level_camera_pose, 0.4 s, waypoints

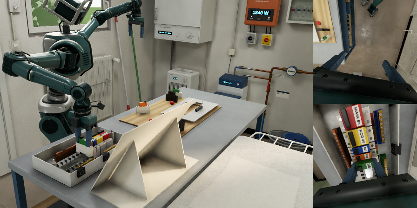R -271 543 1041, -1 100 0, 84 1 -54, 44. L -133 232 2041, 0 100 0, -70 0 72, 110. Base. Camera 624, 1 34 94, 100 -4 0
R432636510499600500584501446044 L467558760500600500430500572110 B500500500

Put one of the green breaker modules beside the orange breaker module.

R432636510499600500584501446032
